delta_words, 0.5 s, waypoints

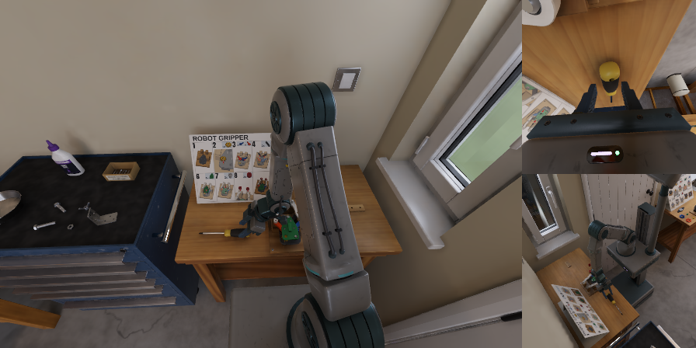R -71 727 395, -56 83 -1, 1 -1 -100, 43. Base. Camera 770, 0 73 68, 100 0 0

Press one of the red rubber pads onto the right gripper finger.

R right 75 up 80 near 5 tipaway 3 ccw 30 tipright 8 close 8 B500500500
